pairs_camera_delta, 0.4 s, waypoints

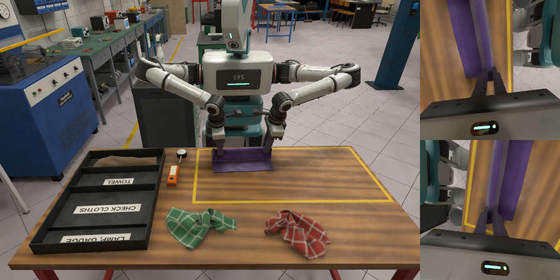R 45 45 1138, 10 68 73, 5 73 -68, 15. L 248 36 1146, -8 69 72, -5 -73 69, 16. Base. Camera 1535, -2 -85 -53

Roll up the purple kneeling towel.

R: position x=+0 y=+19 z=-15 rotation rx=+13.1 ry=-0.5 rz=+0.2 grip=-4 | L: position x=+0 y=+19 z=-14 rotation rx=+12.6 ry=-0.3 rz=-0.1 grip=-5 | base forward=+0 left=+0 turn_left=+0.0
